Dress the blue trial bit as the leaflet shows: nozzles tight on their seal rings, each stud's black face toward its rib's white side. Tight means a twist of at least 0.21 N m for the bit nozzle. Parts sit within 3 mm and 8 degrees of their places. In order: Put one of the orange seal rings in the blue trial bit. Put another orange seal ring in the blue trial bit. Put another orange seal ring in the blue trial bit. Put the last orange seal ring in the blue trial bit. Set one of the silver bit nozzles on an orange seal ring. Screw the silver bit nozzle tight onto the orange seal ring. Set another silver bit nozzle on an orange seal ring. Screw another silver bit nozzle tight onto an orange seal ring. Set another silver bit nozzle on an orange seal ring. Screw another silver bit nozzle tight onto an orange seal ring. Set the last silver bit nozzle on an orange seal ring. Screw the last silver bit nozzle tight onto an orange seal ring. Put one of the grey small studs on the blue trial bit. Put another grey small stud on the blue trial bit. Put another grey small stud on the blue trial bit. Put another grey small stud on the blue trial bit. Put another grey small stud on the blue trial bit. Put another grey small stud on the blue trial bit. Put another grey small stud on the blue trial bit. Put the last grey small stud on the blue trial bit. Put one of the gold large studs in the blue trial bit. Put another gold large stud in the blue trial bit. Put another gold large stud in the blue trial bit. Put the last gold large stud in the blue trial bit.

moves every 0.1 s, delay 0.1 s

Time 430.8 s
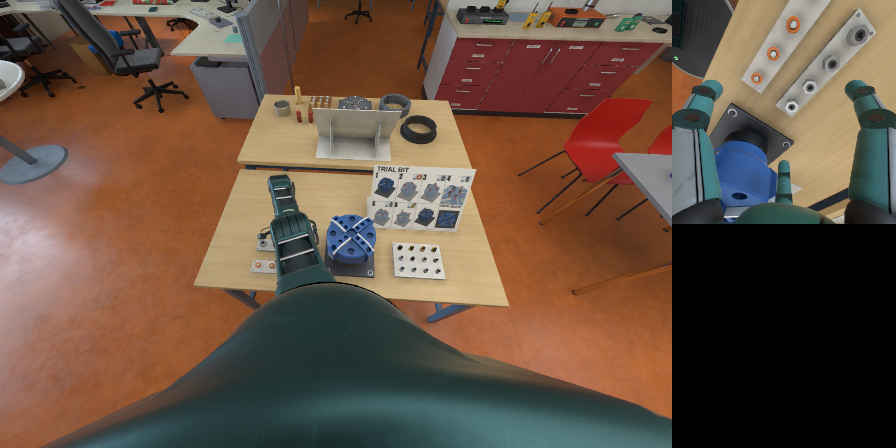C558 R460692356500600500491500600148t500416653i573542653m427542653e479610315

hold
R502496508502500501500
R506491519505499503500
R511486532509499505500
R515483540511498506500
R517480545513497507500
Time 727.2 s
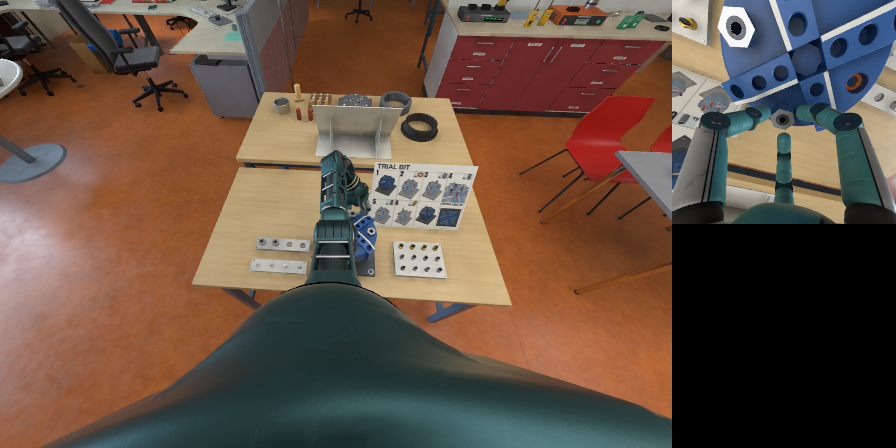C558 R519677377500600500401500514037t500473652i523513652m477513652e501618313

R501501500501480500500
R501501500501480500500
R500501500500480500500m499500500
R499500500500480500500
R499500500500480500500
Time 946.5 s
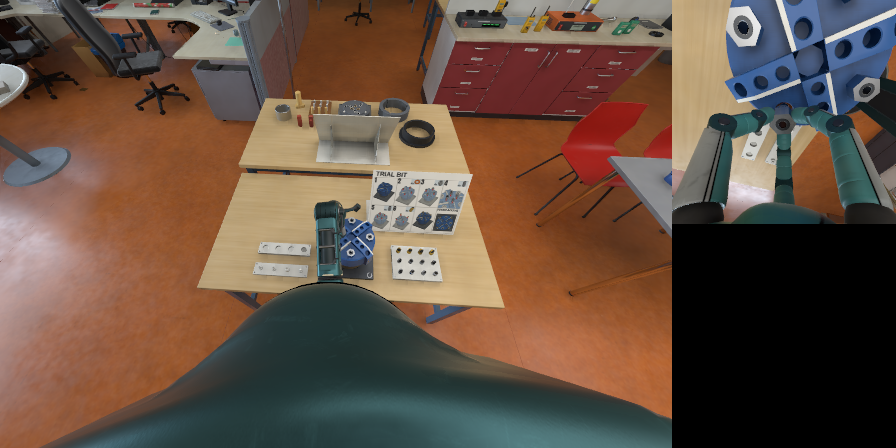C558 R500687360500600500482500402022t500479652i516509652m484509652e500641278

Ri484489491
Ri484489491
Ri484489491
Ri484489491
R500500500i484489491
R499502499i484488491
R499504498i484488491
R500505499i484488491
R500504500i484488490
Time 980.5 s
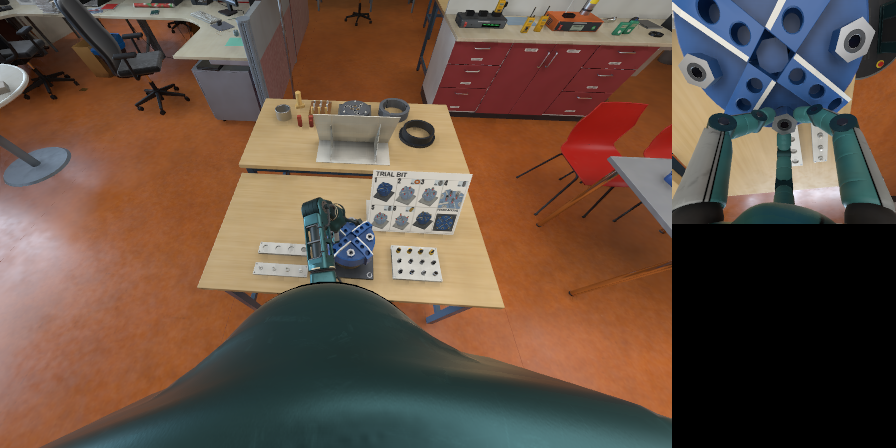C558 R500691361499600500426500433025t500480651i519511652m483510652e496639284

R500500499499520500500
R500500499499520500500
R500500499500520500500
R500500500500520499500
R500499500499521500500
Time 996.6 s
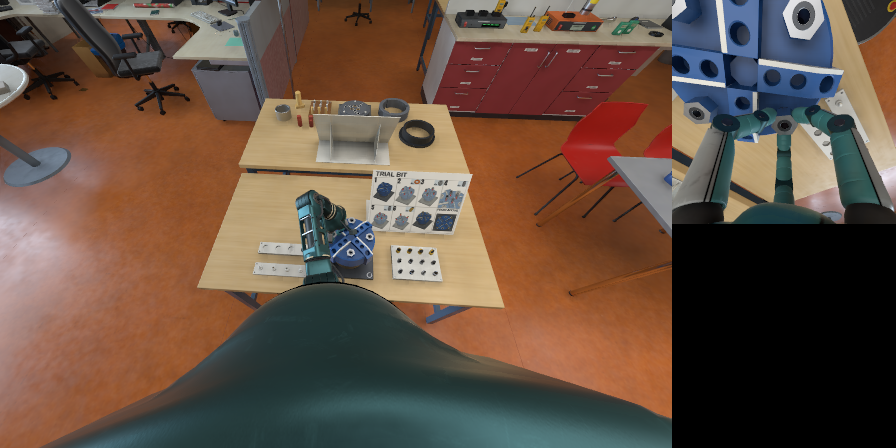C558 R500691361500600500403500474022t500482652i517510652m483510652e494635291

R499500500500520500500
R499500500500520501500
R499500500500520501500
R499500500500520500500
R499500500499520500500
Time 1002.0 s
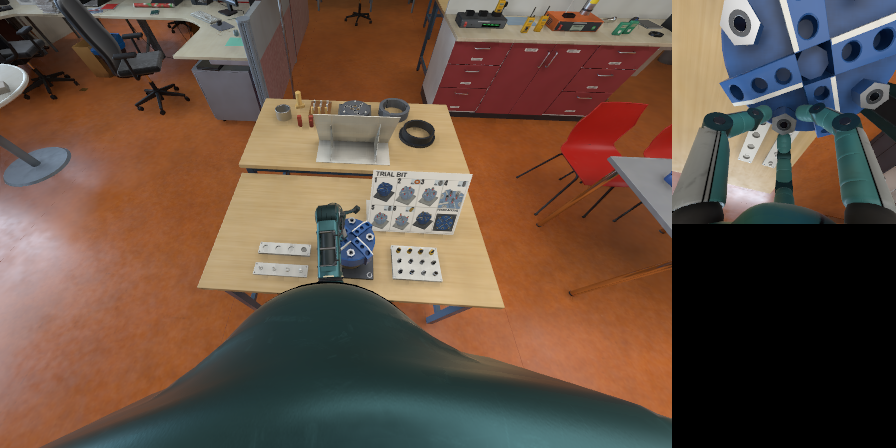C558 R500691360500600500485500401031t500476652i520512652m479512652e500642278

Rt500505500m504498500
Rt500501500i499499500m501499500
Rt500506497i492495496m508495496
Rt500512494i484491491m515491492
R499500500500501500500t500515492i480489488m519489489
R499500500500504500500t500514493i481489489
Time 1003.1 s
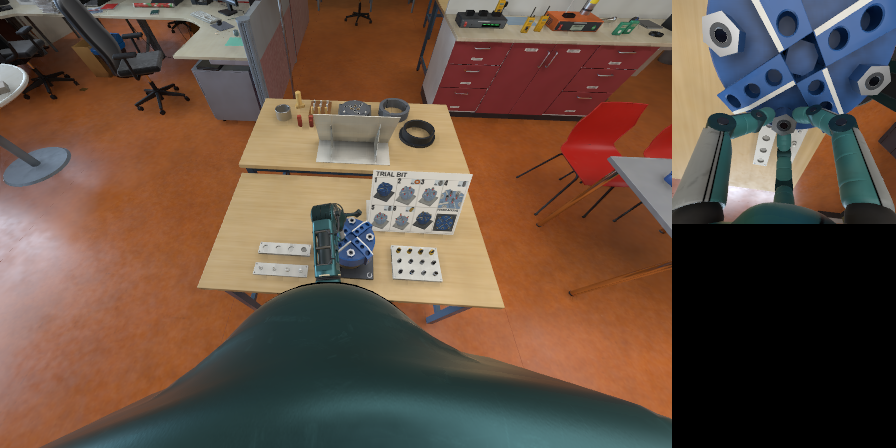C558 R500691360500600500464500407025t500479651i518510652m482510652e499641278

R500499500500520500500
R500499500500521500500t500513495i483490491m516491492
R500499500500521500500t500514494i482490490m517490491
R500499501500520500500
R500499500500520500500
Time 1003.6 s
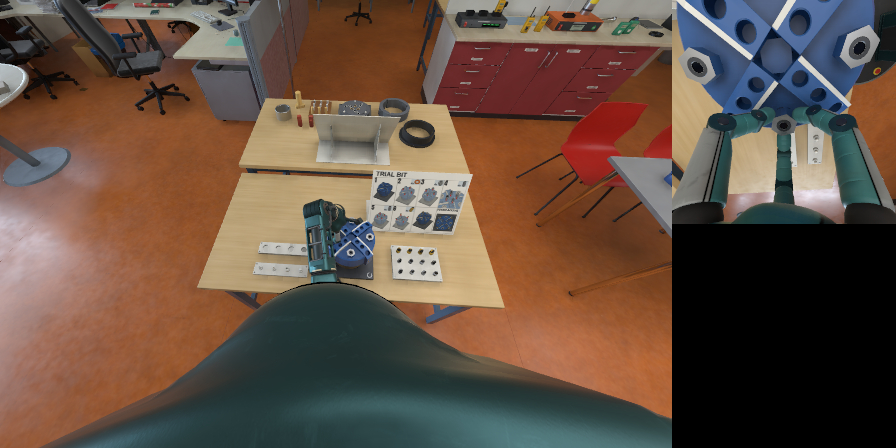C558 R500691360500600500433500426025t500479652i518510652m482510651e497640282

R500499500500520500500
R500499500500520500500
R500499500499520500500t500511495i485491492m515492492
R500499500499520500500t500509496i488493494m512493494
R500499500500520500500i487492493m513493494
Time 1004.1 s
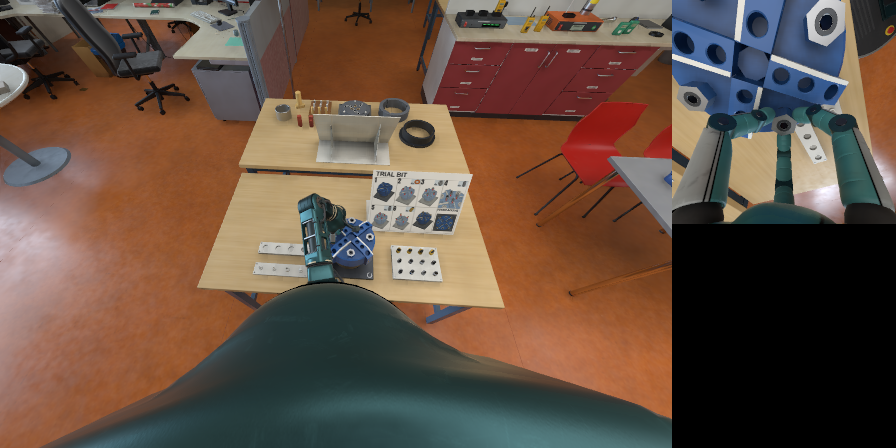C558 R500691361500600500410500457025t500479652i518510652m482510652e495637288

R500499500500520500500
R501499500500521500500t500510496
R500499500500520500500
R500499500500520500500
R500499500499520500500
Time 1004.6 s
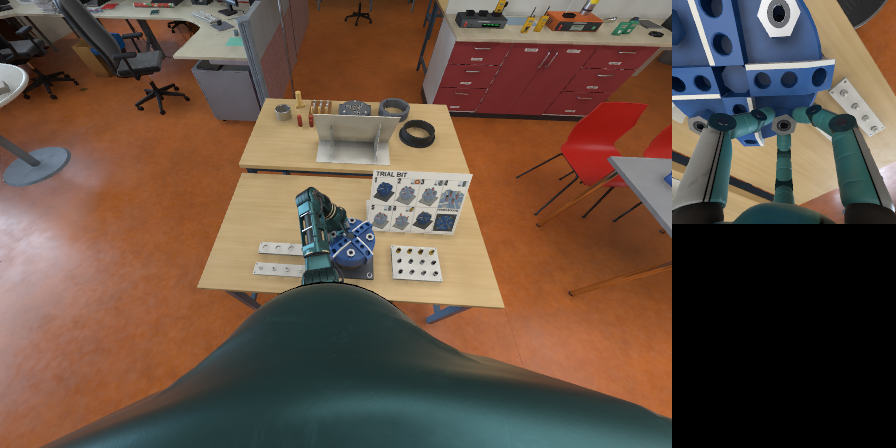C558 R500691361500600501400500492025t500479652i518510652m482510652e494634293

R500500500499520500500
R500500501500520500500
R500499501500520500500
R500499501500517500500t500512495i484490492m516491492
R501500501500514500500t500514494i482489491m517490491
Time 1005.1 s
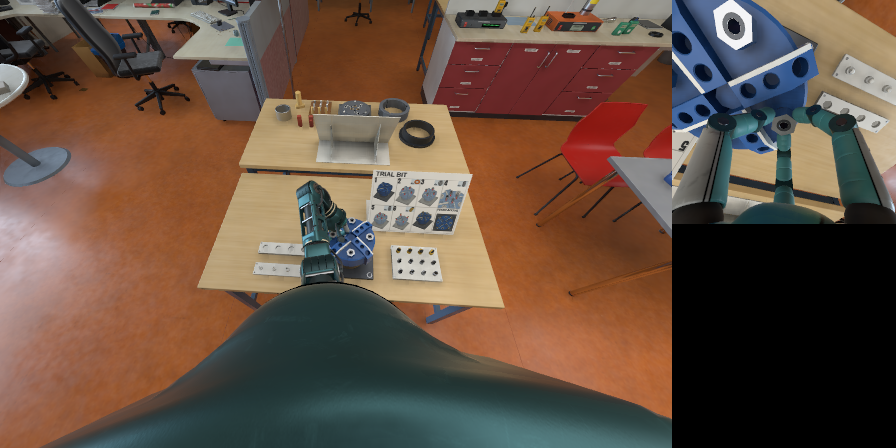C558 R500691361500600500403500526025t500479652i518510652m482510652e493629300

R501500500500510500500
R501499500500506500500t500513494i482489490
hold
R501500500500501500500
hold
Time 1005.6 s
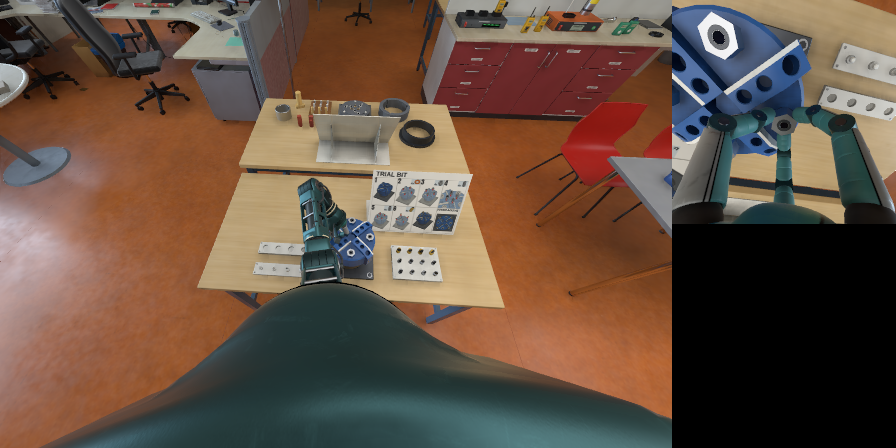C558 R500691361500600500407500536024t500480652i518510652m482510652e494628301

hold
R500498500t500510496i486492493m513493494
R500497500t500503499i495497498m505497498
R500495500500497500500t500499500i501500500m499500500
R500493500500493500500
R500494499500487500500t500498499i501501499m499501499
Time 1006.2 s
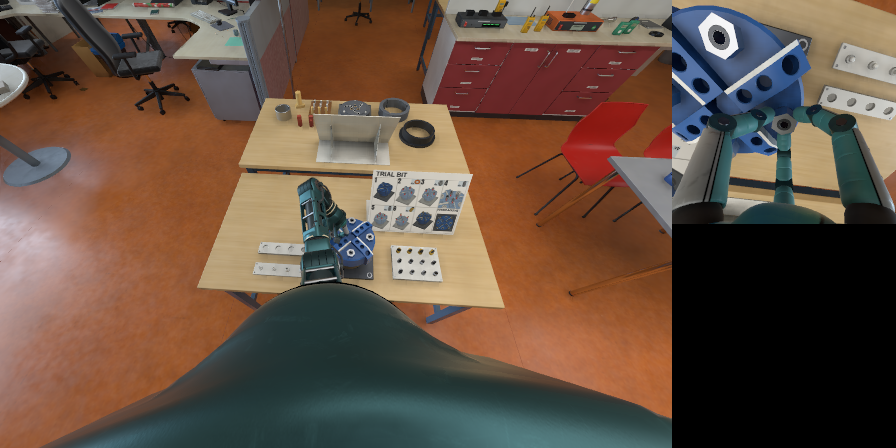C558 R500690361500600500406500533028t500478652i520511653m481511652e493629300

R500497499500482500500t500498500i501501500m498501500
R500499500500480500500t500496500i503502500m496502500
R500500500500480500500i503502500
R500500501500480500500t500497500i503502500m497502500
R500501500500480500500
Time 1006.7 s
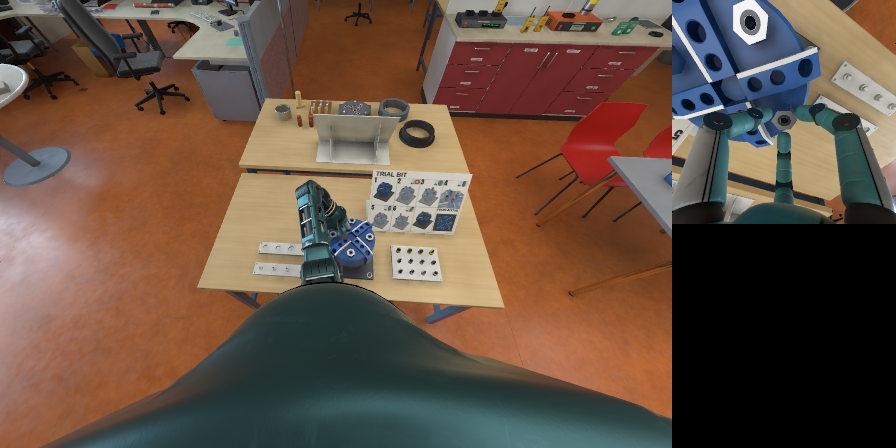C558 R500689361500600500400500502035t500474652i522513652m478513652e494633295

R500500500500480500500
R500500499500480500500
R500499500500480500500t500499501m499500501
R500500500500479500500
R500500500501480500500
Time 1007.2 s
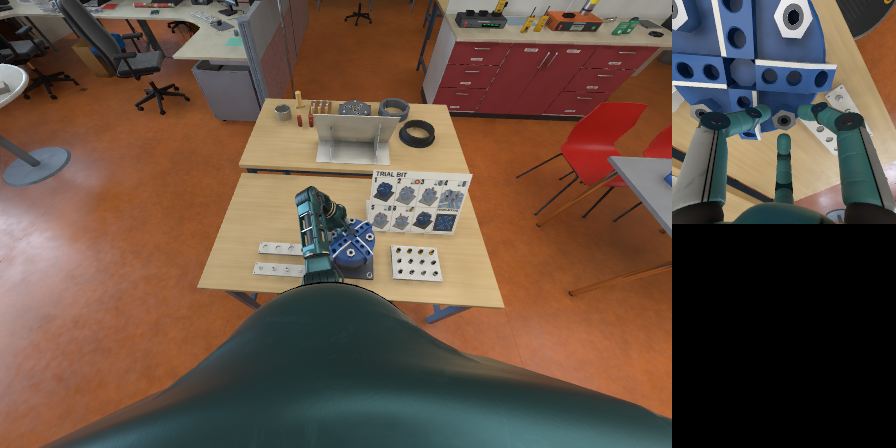C558 R500688361500600500406500467039t500472652i524514652m476514652e495636290

R500500500501480500500
R500500500500480500500
R500500500500480500500
R500500500500480500500
R500500500500480500500
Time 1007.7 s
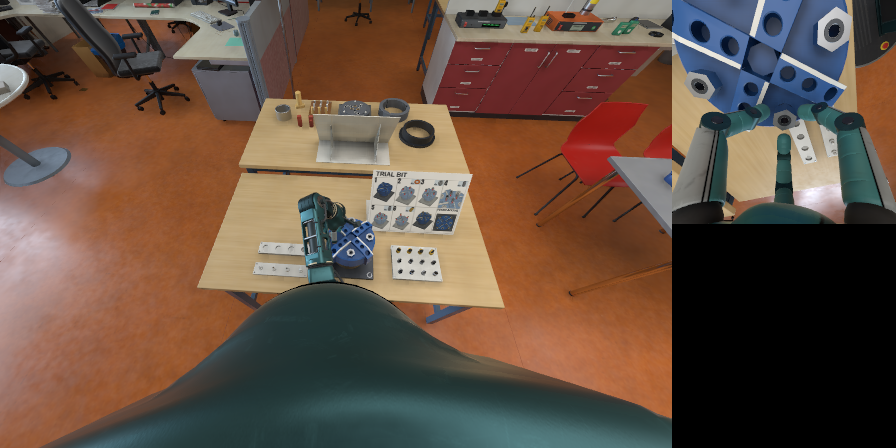C558 R500688361500600500423500436039t500472653i524514652m476514653e496639284

R500500501500480500500
R500501500500480501500
R500501499500480501500
R500500500501480500500
R500501500501481500500
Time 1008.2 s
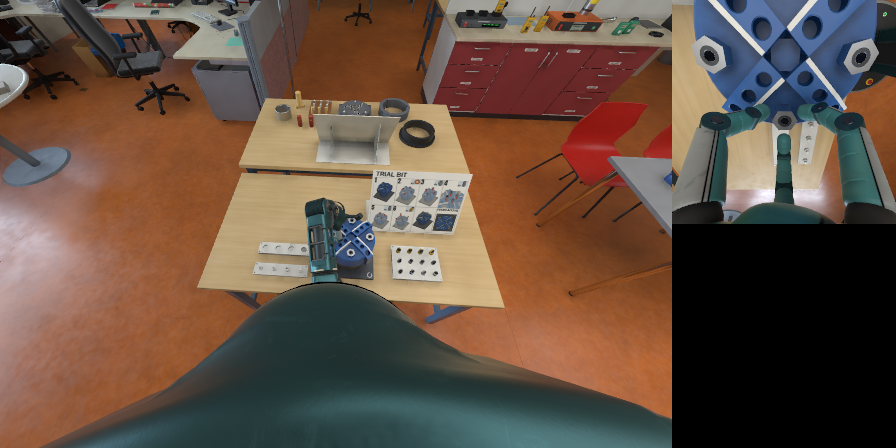C558 R500689361500600499448499415039t500472653i524514652m476514653e498640281

R500503500500482500500
R500504500500486500500
R500505499500491500500
R500504499500495501500
R500503499500497501500
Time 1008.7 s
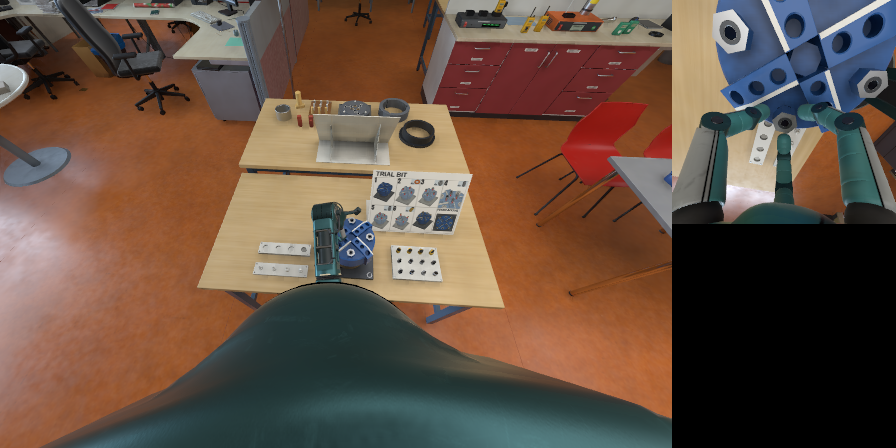C558 R500690361500600500473500404039t500472653i524514652m476514653e499641278

hold
hold
hold
R500501500t500506500i497498501m505497500
hold
Rt500506500i496498501m505497500
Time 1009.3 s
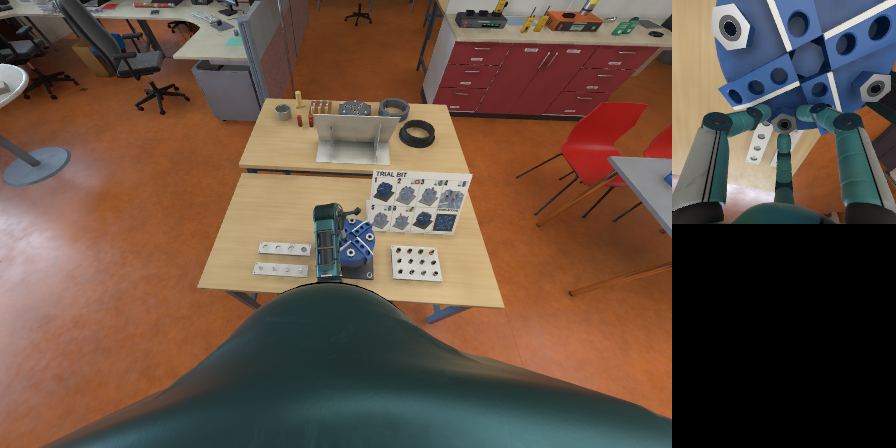C558 R500691361500600500476500403034t500475653i521512652m478513653e500642278

Rt500506500i495497500m505497500
Rt500501500i499499500m505497500
Rt500504498i495497498m504497498
Rt500510496i488493494m511493494
Rt500513494i484491492m514492492
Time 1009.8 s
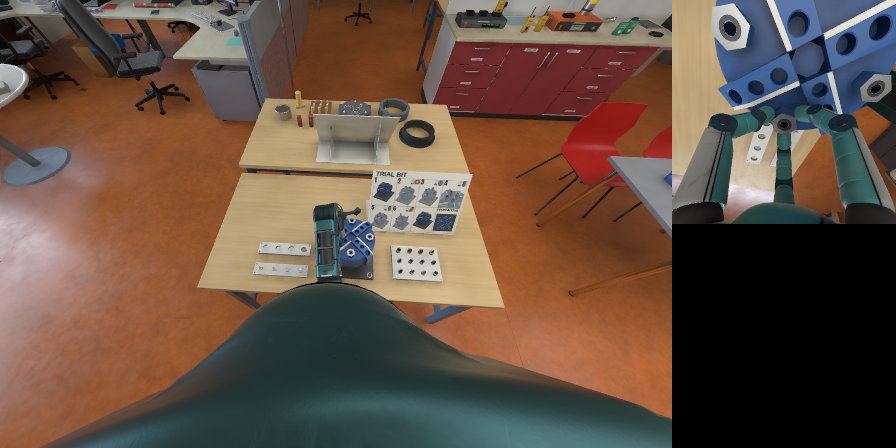C558 R500691361500600500476500403026t500479653i519511653m482510653e500642278

R500500500500502500500
R500499500500505500500
R500499500500510500500i486492493
R500499500500515500500
R500499500500519500500
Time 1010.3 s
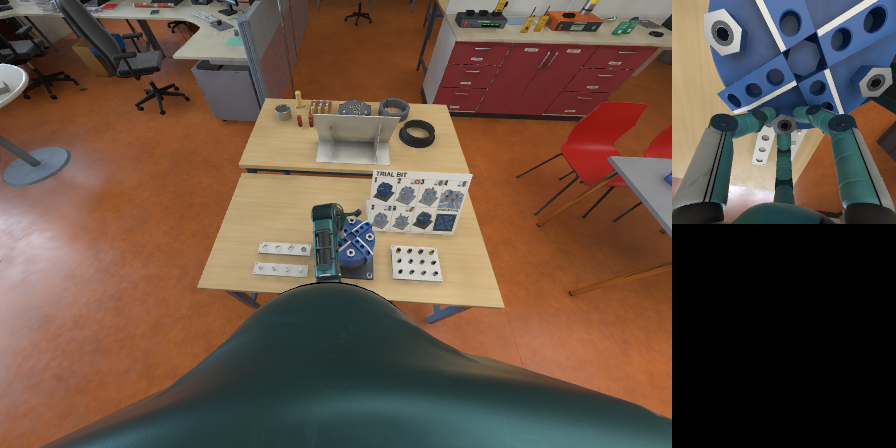C558 R500691361499600500463500407024t500480652i518511653m483510652e499641279

R500499500500520499500
R500498500500519499500
R500498500500519500500
R500498500500519500500
R500498499500519500500t500512495i484490492m515491492
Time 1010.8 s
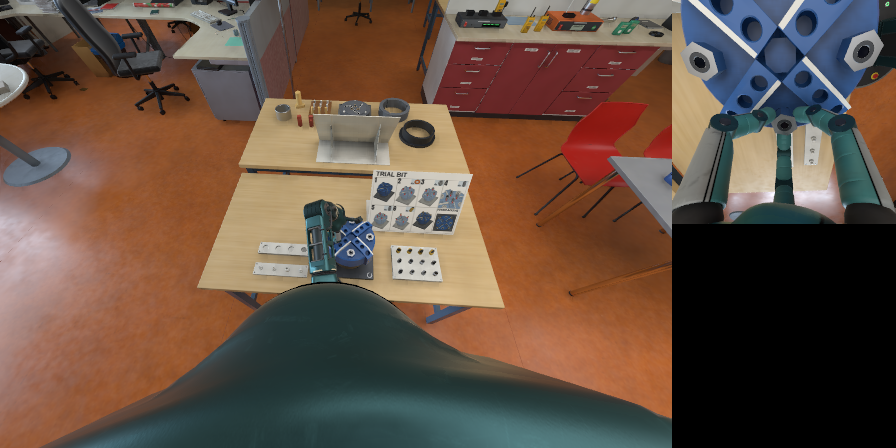C558 R500691361500600500437500423024t500480652i518511653m483510652e497640281

R500498499500519500500t500514493i482489490m517490490
R500498500500519500500t500515493i481488489m519489489
R500498500500519500500
R500498500500520500500
R500498500500520500500
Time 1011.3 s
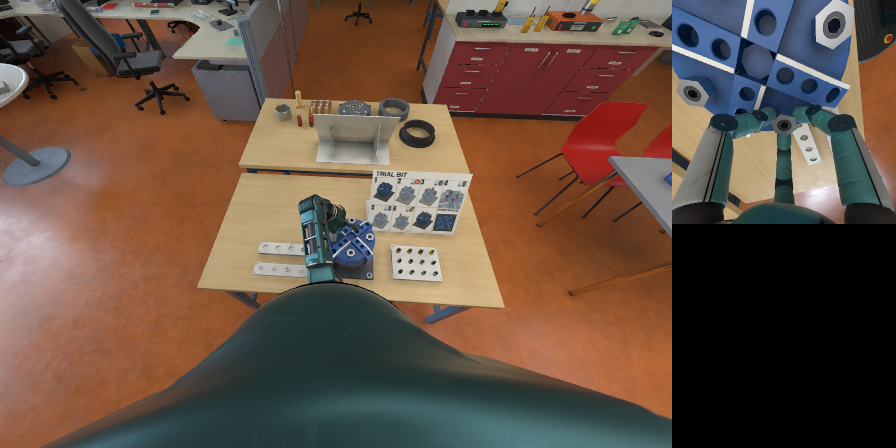C558 R500691361500600500413500451024t500480652i518510652m483510652e495638287

R500498500500519500500
R500498500500519500500
R500498500500519500500
R500498500500519500500
R500498500499519500500
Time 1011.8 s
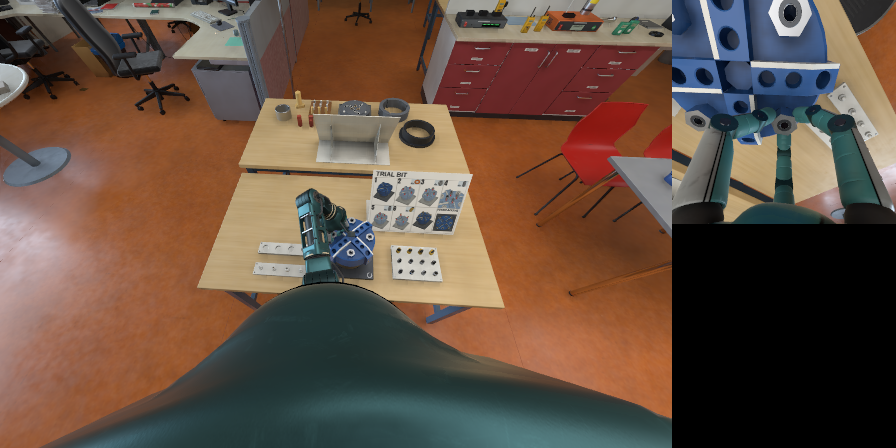C558 R500691361500600501401500484024t500480652i518510653m483510652e494635292

R500498500499519500500
R500498500500519500500
R499498500500519500500
R499498500500520500500
R499498500500518500500
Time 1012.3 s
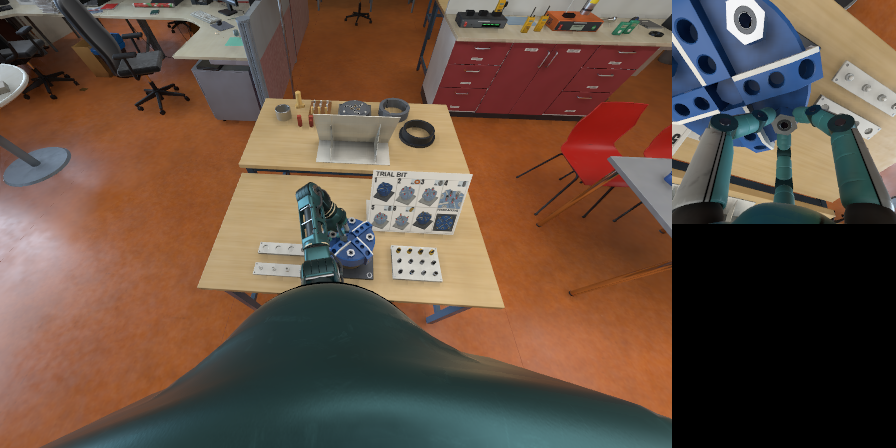C558 R500691361500600500402500518024t500480652i518510652m483510652e493630298

R499498500500515500500
R499498500500511500500
R499498500500507500500
R500498500500504500500
hold
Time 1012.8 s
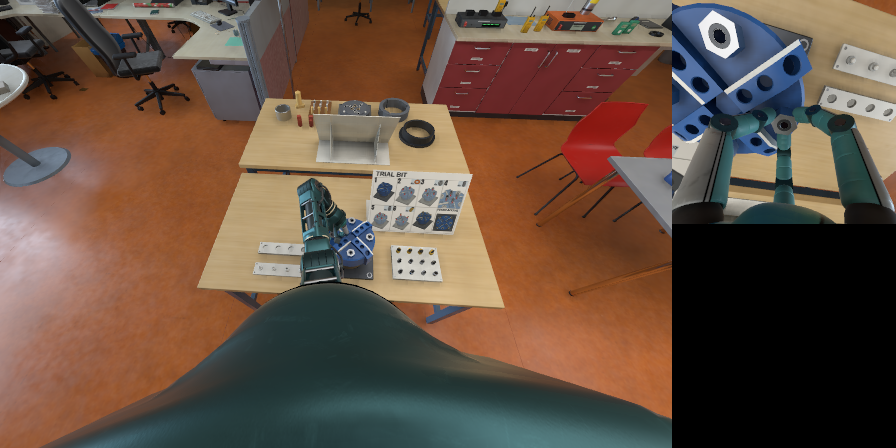C558 R500691361500600500406500535024t500480652i518510652m483510652e493628301

hold
R499497500t500511495i486491492m514492492
R499495500t500504499i495497498m505497498
R499493500500496500500t500499500i501500500m499500500
R499492499500492500500i501501500
R500495499500487500500t500499499i501501500m498501500
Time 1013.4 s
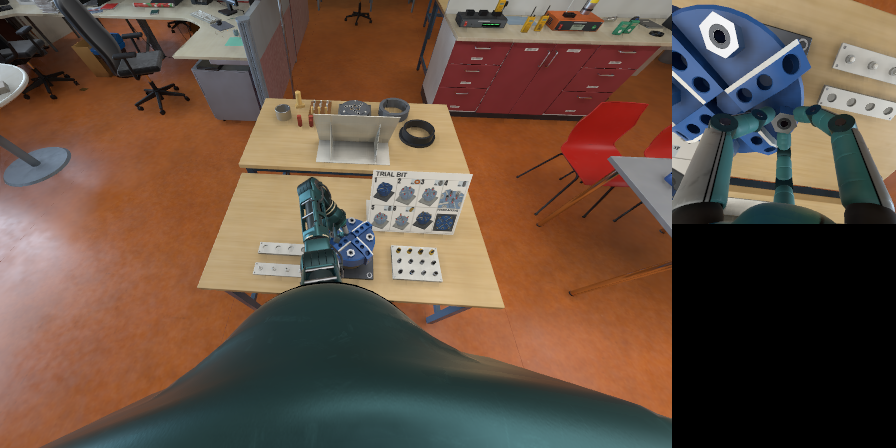C558 R500689361500600500405500532027t500478653i519511653m482510653e493629300

R500498499500483500500t500499499i502501500m498501500
R500500499500480500500t500495500i505503500m495503500
R500501499500480500500m495503500
R500501500500481500500
R500501500500481500500
